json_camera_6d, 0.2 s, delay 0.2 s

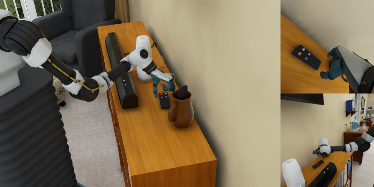R 117 5 1652, 7 95 31, 100 -8 1, 41, tips 15 8 124, 15 85 126, 7 44 74, -10 41 66, -21 39 60. Camera 983, -7 -84 -54
{"arm": {"position": [0.117, 0.005, 1.652], "rotation": [-0.030, -0.307, 0.951, 0.997, -0.080, 0.006], "gripper": 0.041, "thumb": [0.015, 0.008, 0.124], "index": [0.015, 0.085, 0.126], "middle": [0.007, 0.044, 0.074], "ring": [-0.010, 0.041, 0.066], "little": [-0.021, 0.039, 0.060]}}

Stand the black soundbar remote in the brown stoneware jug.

{"arm": {"position": [0.116, 0.010, 1.656], "rotation": [-0.031, -0.305, 0.952, 0.997, -0.081, 0.007], "gripper": 0.041, "thumb": [0.015, 0.009, 0.124], "index": [0.015, 0.084, 0.126], "middle": [0.007, 0.044, 0.074], "ring": [-0.010, 0.041, 0.066], "little": [-0.021, 0.039, 0.059]}}
